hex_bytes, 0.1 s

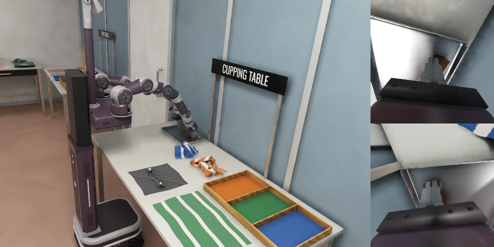R 113 862 1945, 33 92 21, -78 39 -49, 3. L 4 848 2128, 12 99 7, 80 -14 58, 2. Base. Camera 885, 2 36 93, 100 -6 0

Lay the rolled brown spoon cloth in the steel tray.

800800800800800800FF18037FB801800800800F2B800800800
